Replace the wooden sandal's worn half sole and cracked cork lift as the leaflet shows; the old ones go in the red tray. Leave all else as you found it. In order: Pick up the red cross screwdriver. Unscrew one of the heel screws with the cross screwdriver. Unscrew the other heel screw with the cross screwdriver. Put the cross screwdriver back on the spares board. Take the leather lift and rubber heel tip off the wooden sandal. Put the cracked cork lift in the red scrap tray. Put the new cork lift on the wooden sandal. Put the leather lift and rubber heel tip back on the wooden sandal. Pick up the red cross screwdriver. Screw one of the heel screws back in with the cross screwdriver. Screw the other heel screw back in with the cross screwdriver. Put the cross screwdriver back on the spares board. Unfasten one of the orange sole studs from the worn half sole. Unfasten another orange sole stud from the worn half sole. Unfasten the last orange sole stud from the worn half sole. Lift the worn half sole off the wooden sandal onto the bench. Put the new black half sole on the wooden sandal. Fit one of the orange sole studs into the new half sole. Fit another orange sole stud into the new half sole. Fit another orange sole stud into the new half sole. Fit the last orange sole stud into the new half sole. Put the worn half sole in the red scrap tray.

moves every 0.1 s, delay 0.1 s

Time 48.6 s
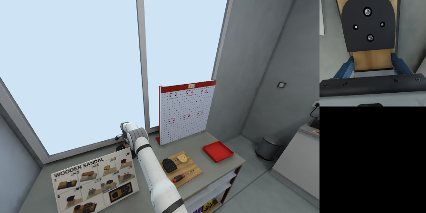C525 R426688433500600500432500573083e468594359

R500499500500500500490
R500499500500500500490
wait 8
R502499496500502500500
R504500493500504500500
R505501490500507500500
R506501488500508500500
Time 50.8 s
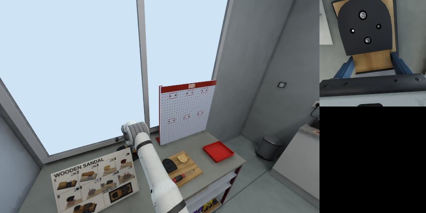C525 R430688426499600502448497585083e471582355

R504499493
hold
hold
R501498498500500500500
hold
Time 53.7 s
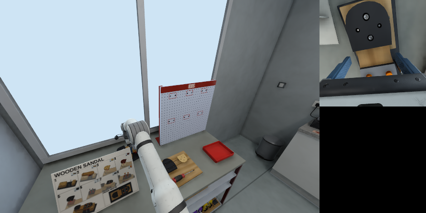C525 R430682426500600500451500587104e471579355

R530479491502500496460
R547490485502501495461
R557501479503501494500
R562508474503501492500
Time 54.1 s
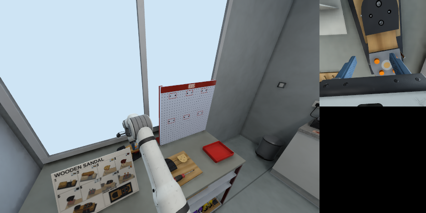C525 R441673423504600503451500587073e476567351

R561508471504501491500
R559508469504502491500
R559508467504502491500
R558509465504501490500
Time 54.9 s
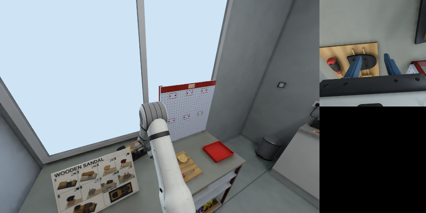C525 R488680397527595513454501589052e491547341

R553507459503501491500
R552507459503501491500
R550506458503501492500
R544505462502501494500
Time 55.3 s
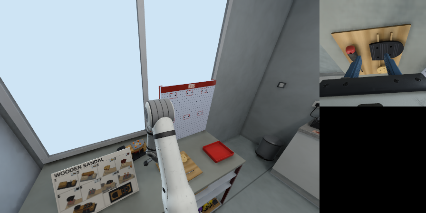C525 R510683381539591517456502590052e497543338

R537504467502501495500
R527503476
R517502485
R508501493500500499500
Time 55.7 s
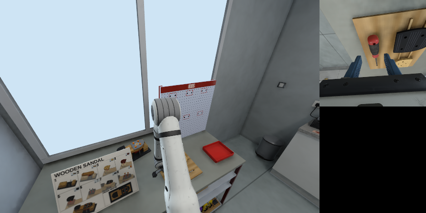C525 R525685368545587519457502590052e502542338

hold
R500500499
hold
hold
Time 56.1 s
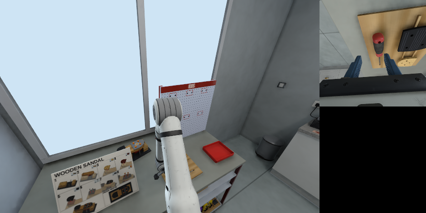C525 R527685366546587519457502590052e504542339

hold
hold
R500501500
hold
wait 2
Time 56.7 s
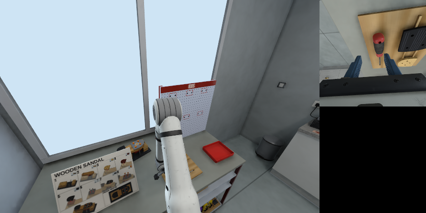C525 R527685366546587519457502590052e503542339

R501506504501500500497
R502514509501499500500
R504523514501498500500
R504527515502497500497
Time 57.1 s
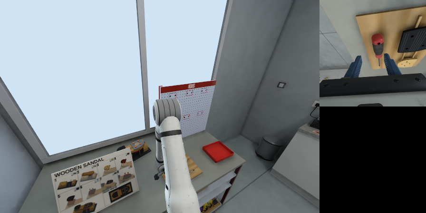C525 R528688367546587520457502590049e503545342

R503527511
R501524506
R500520501
R500516500
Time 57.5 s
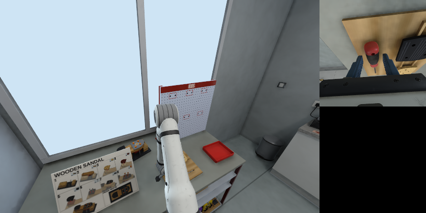C525 R529698372545586523455500589046e503555351

R500509500
R500503500500499501503
hold
R500499499500500500497
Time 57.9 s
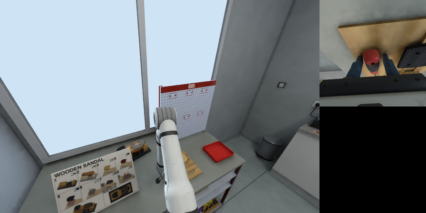C525 R529703372545586523454500589049e503559354

hold
R500500500500500500497
hold
R500500500500500500497
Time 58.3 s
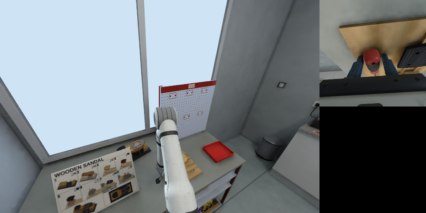C525 R529703372545586523454500589043e503559354

hold
R500500500500500500497
hold
R500500500500500500497
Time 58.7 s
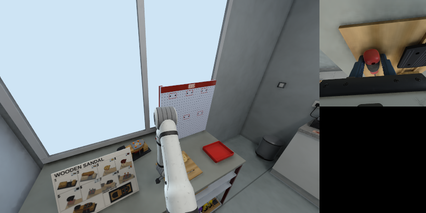C525 R529703372545586523454500589037e503559354

hold
R500499500500500500497
hold
R500499500500500500497
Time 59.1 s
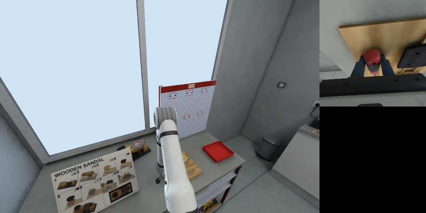C525 R529703372545587523454500589033e503559354

R500500499
R500500500500500500497
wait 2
R500490500500500501500
R500481500499501502500
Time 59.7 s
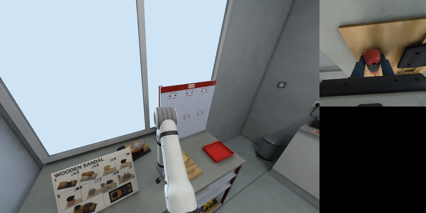C525 R529703372544587523454500589033e503559354

R502472499497504506500
R502470500495507511500
R502468501494508513500
R502471502495508513500
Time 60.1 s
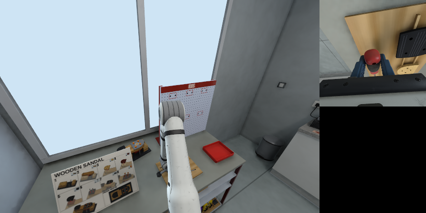C525 R529692372536592516460500592033e508548346

R501475502496509512500
R502478502496510512500
R502478502497510512500
R502478502497510512500
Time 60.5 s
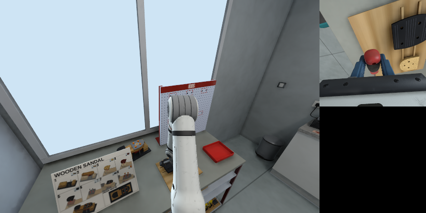C525 R530682373521598506472500596033e516539336

R503477502497512514500
R503476502497514517497
R503475502498516519500
R503474503499518523500
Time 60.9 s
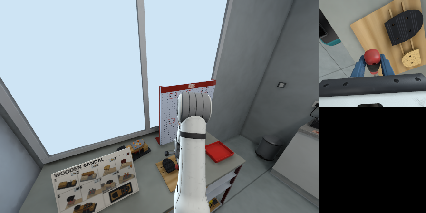C525 R531672373501600500490500599033e523533328

R503474504500520527500
R504476506503521529500
R504480505505520530500
R503486505507518530500
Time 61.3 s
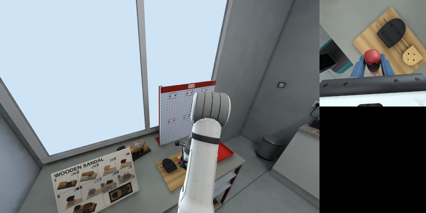C525 R532662375465594507518500598033e533531322

R502491505509515530500
R502497504510511529500
R501500503509507525500
R501502502507504519500
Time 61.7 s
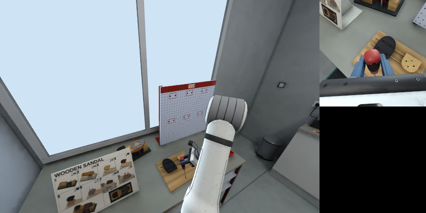C525 R533659377434570526536500593033e546535323

R500502501505502512500
R499502500503501506500
hold
R500500499
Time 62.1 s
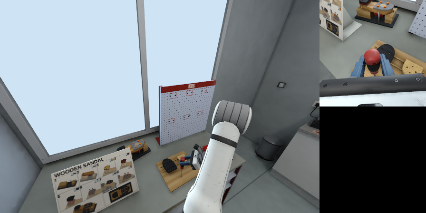C525 R533660377425558532539500592033e554541327

hold
hold
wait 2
R500502500
R500504500
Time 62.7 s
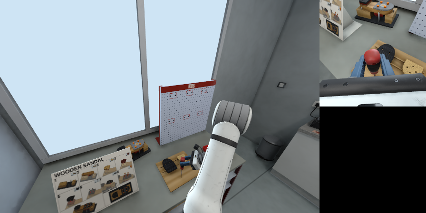C525 R533660377425558532539500592033e555541327

R500505500
R500504500
R500504500
R500505500
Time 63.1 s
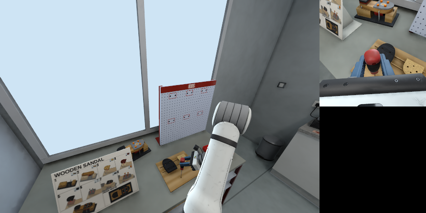C525 R533662377425558532539500592033e555542328

R500500500
hold
hold
hold
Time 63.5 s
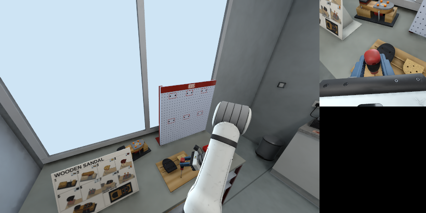C525 R533662377425558532539500592033e555543328

hold
hold
R500502500
R500503500
R501504500498500497500
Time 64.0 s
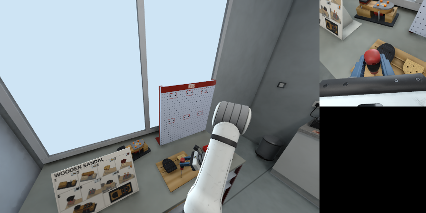C525 R533662377425558532539499592033e556543329

R501504500497500494500
R501505499495500488500
R503506499493500482500
R504507498490500477500
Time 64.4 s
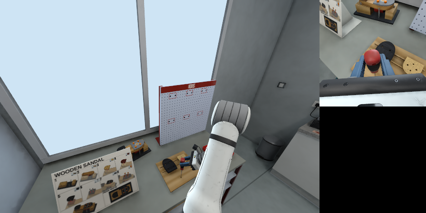C525 R534662377429564530539500592033e553541328

R505507498489500474500
R505507498488500472500
R505506498488500471500
R504505498489500472497
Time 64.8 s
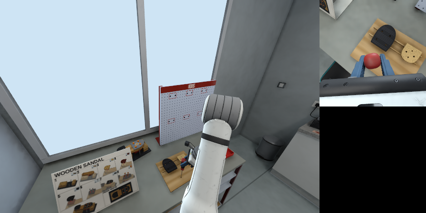C525 R536664376454587519539501592033e541533323

R503504499490500474497
R502504500491500478497
R502503500492500482497
R502503500495500487500
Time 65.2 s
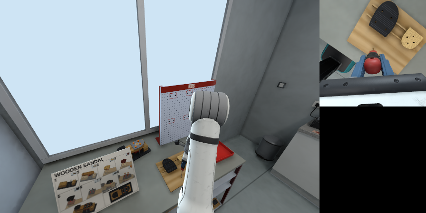C525 R537665376486599506538500592032e530530321

R502503500497500491500
R502502500498500494500
hold
R501502500
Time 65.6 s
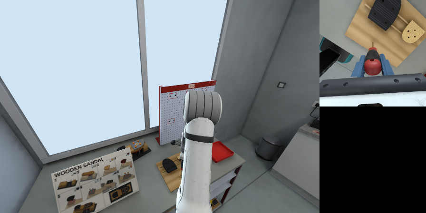C525 R537665376499600500538500592032e527531323

hold
hold
R501502500500500499490
R501502500500500499490
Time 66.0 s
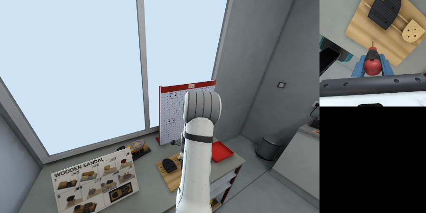C525 R537665376500600500539500592031e527531323

R501502500500500499490
R501501500
R501496500
R501489500500501499500
R499474500500505500500
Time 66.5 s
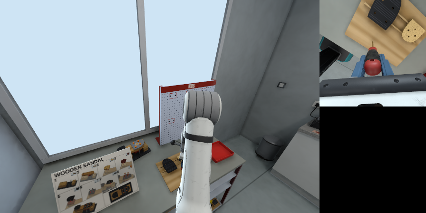C525 R537665375500600500539500592031e527530322

R495464501500511500500
R478464507500520500500
R458472514500527500500
R443480519500531500500
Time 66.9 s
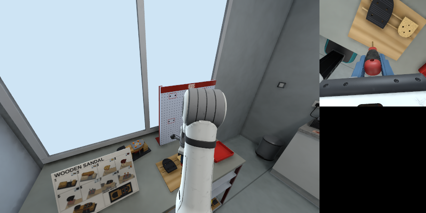C525 R534653377500600500552500585031e523526314

R438486520500534501500
R437489520500537501500
R437490521500539501500
R437490521500540501500
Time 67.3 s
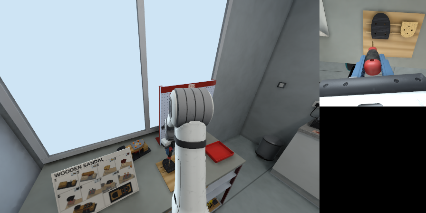C525 R511646384501600500585499553031e515526314

R437489521501542501500
R437489520501543501500
R437489520500544501500
R437490520500544501500
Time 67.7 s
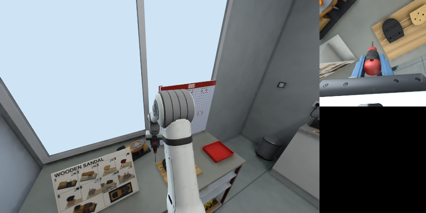C525 R485641392501600500600499498031e505529319

R437490521500543501500
R437490521500542501500
R437489521500541501500
R437489521501539501500
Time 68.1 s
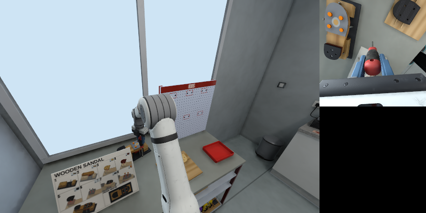C525 R460637400501600499581499442031e494535325

R437489520501537500500
R438490520500534500500
R439491520500530501500
R445494518501524501500
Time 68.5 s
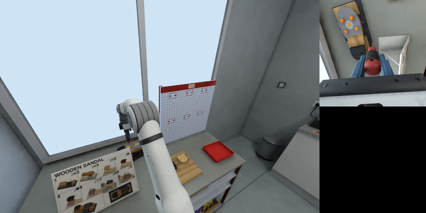C525 R435633408501600500541499409031e481545333

R454496515501519501500
R467498511500513501500
R478499508500508501500
R489499503
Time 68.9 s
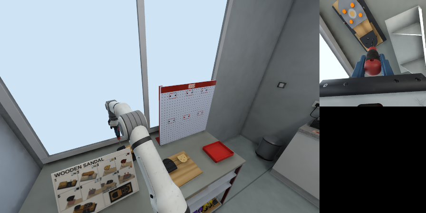C525 R416631414500600500514500401031e470559340

hold
hold
hold
hold
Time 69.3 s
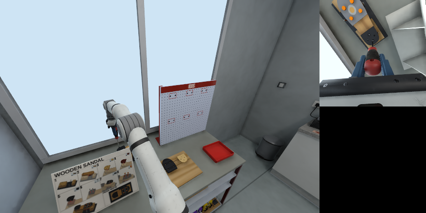C525 R413631415500600500512500401031e468561341

R500502500500496500500
R500505500500490500500
R499509500500483500500
R499511499500478500500
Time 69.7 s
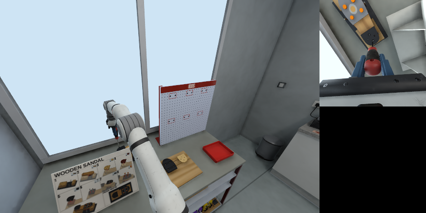C525 R413632415500600500518500402031e468561341

R499512499500476500500
R499511499500478500500
R499508499500483500500
R499505499500489500500
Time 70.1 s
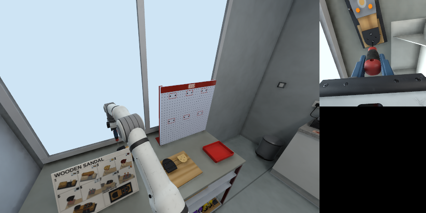C525 R412637415500600500547500412031e467563341

R500504499
R500505500500498500500
R500505500
R500504500
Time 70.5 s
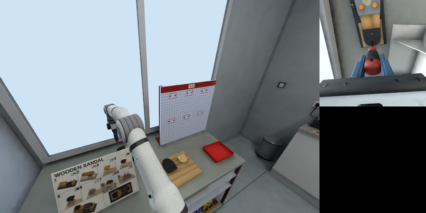C525 R412639415500600500556500417031e467563342

hold
hold
R500503500500486500500
R500502500500470500500
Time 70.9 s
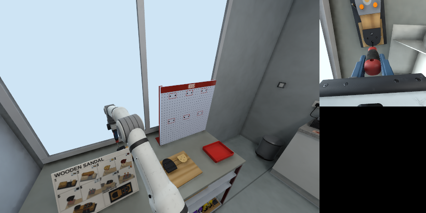C525 R412640415500600500556500417031e467563342

R500503500501453500500
R500503500500442499500
R500502501500436499500
R500502501500435499500
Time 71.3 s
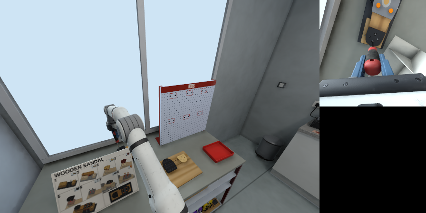C525 R412640415500600500592500461031e466563342

R501502500500435500500
R501502500501435500500
R500502500501435500500
R500502500500435499500
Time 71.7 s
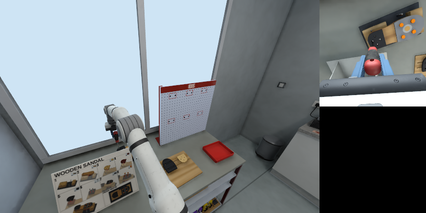C525 R412639415500600500588500548031e467563342

R500502500500435499500
R500502500500436499500
R500502500501436500500
R500502500500435500500
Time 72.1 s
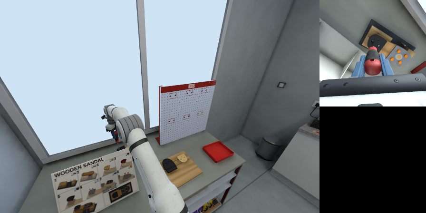C525 R412639415500600500518500598031e466563342

R500502500500435499500
R500502500500435499500
R501502500501435500500
R501502500500435500500
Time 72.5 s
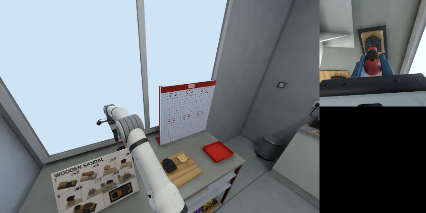C525 R412639415500600500434500575031e466563342

R501502500500435499500
R500502500501437499500
R500502500501446499500
R501502500500458500500
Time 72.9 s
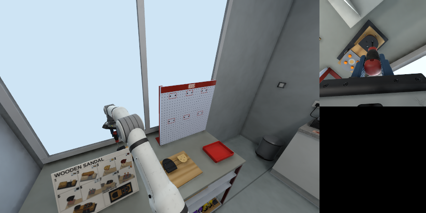C525 R412639415500600500400500496031e467563342

R500502501500475499500
hold
hold
hold
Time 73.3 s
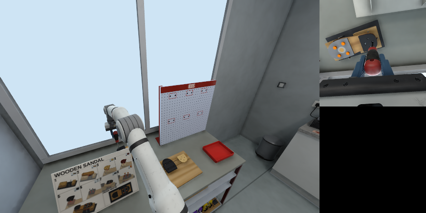C525 R412639415500600500409500458031e466563342

R501498500500502500500
R501494500500507500500
R501493500500523500500
R501495500501541500500
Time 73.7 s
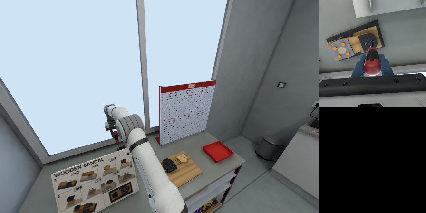C525 R412639415500600500408500461031e467563341

R500498500500554500500
R500499500500561500500
R500499500500564500500
R500499499500564500500
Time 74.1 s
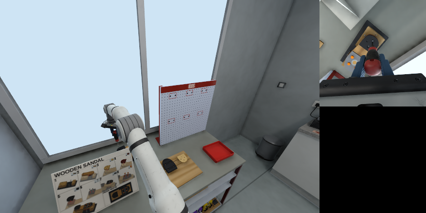C525 R412638415500600500404500528031e467563341

R500499499500564500500
R500500500500564500500
R500500500500564500500
R500500500500564500500
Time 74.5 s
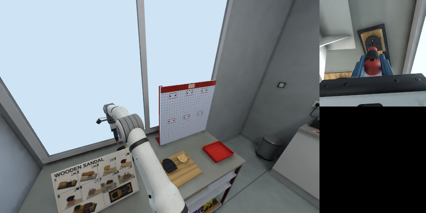C525 R412638415501600501462500592031e467563341

R500499499500565500500
R500499500500565500500
R500499500500564501500
R501500500500564501500
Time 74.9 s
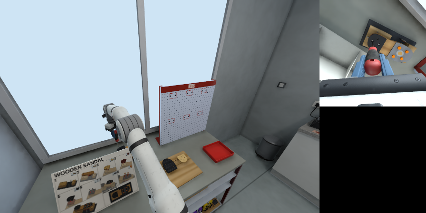C525 R412637415501600500548499588031e466563341

R501500499500565501500
R500500499500565500500
R500499500500564500500
R500499500500564500500
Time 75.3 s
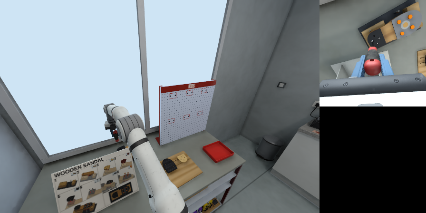C525 R412638415500600500599500517031e467563341

R500499500500564501500
R500499500500564501500
R500500500500560500500
R500500500500551500500
